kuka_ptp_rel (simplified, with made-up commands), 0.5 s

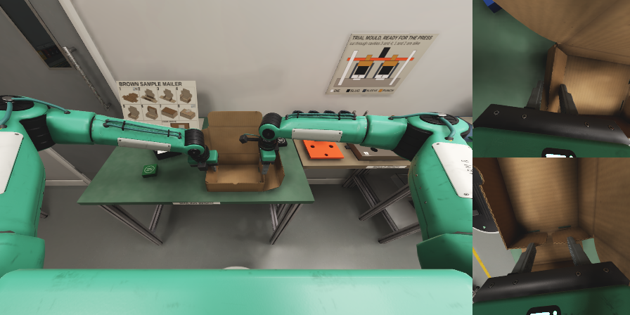R joints 88 33 -101 103 84 -79 -22, 563 -116 83, 2 0 -100, 100 4 2, 60. L joints 96 35 -117 110 74 -57 81, 563 117 57, 22 -12 -97, -2 -99 11, 30. Torso joints 684. Base. Head 0 48. Camera 132 0 613, 67 0 -74, 0 -100 0

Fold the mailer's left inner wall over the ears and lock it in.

R: PTP_REL {A1 -0.31, A2 -0.15, A3 -0.17, A4 -0.30, A5 -0.25, A6 0.26, A7 -0.08}
R: GRIP(61.6)
L: PTP_REL {A1 -1.26, A2 -2.44, A3 -3.41, A4 3.03, A5 -17.37, A6 -3.71, A7 13.40}
L: GRIP(12.0)
SET_torso({t1 3.6})
